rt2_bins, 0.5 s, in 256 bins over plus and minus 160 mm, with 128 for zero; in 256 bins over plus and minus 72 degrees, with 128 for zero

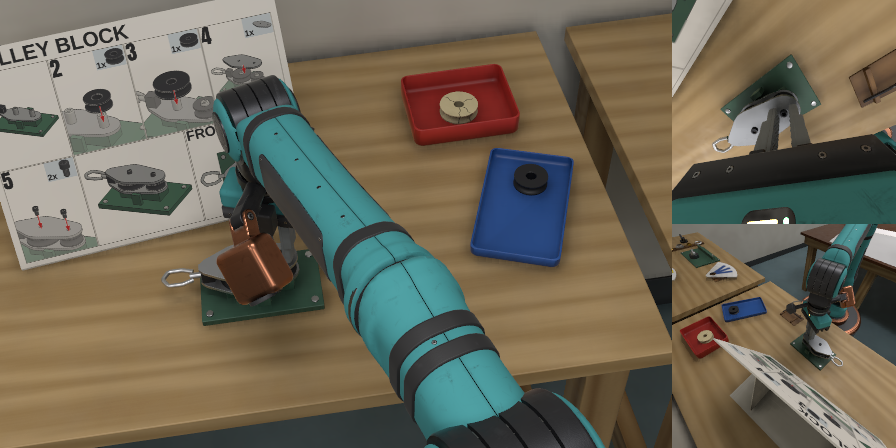R 534 -527 914, 0 0 -100, -100 -5 0, 16. Base. Camera 154 231 1877, 25 -63 -74, -95 -30 -6

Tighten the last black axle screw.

0 128 128 128 128 128 90 250 128 128 128
